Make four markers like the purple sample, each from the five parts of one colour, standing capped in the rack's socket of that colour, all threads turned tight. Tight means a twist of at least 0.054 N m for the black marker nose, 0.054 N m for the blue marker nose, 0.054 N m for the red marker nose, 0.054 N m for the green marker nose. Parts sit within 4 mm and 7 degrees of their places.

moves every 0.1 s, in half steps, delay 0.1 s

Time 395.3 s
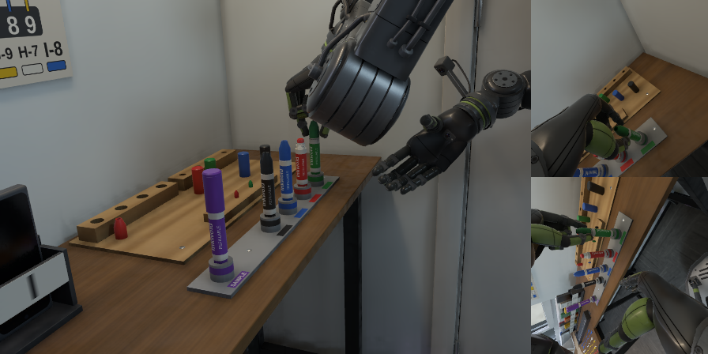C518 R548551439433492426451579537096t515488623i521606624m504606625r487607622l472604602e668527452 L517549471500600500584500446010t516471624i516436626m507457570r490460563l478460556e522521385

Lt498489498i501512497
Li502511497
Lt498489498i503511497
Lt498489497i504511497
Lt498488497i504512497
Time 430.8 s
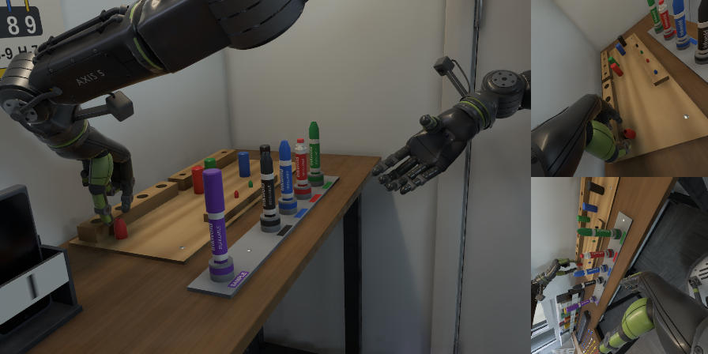C518 R548551439433492426451579537096t515488623i521606624m504606625r487607622l472604602e669527452 L439564424500600500475500403018t515476624i516430626m507457574r490460566l479461560e495493375

L502502499
L504508498
L504514500501500502500
L504516500
L504516500
L503516501
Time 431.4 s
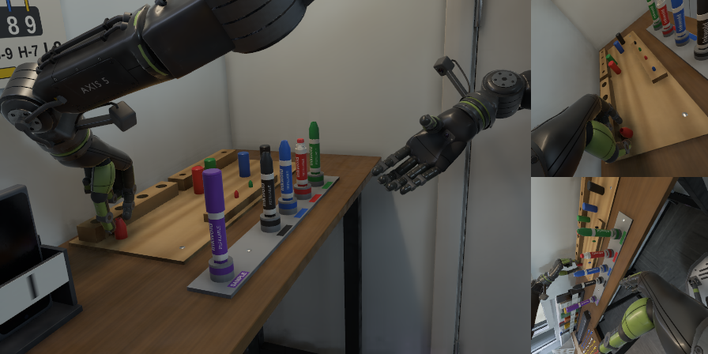C518 R548551439433492426451579537096t515488623i521606624m504606625r487607622l472604602e669527452 L440568423500600500475500403018t515476624i516430626m507457574r490460566l479461560e496494377

L503514501
L502510499
hold
hold
hold
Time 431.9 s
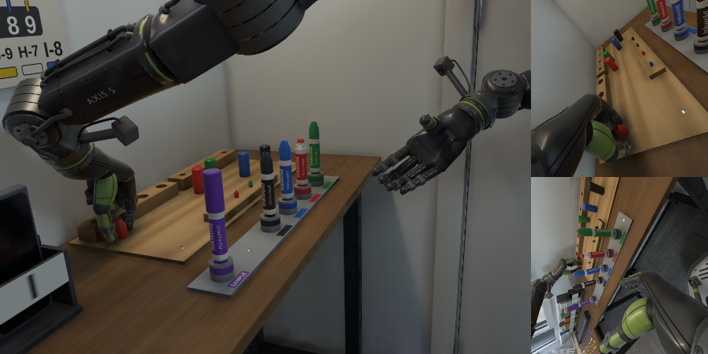C518 R548551439433492426451579537096t515488623i521606624m504606625r487607622l472604602e669527452 L440571423500600500475500403018t515476624i516430626m507457574r490460566l479461560e496494381

Lt500495500i499506500
hold
Li500506500
Lt500496500i501507500
Lt500496500i501507500
Li501507499
